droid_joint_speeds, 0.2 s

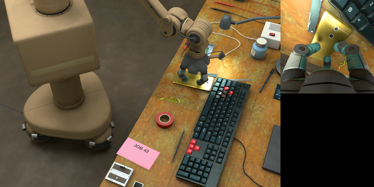R joints 52 63 130 0 90 79, 453 -536 37, 0 0 -100, -65 -76 0, 40, tips 0 -30 119, 26 15 120, -26 15 120. Torso joints 59. Camera -65 -1401 1080, 21 62 -75, 94 -35 -2

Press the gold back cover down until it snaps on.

[-0.02, 0.00, 0.01, 0.00, 0.00, 0.02, 0.70, 0.000, 0.000, 0.000, 0.000, 0.000, 0.000, 0.000, 0.000, 0.000, 0.000]
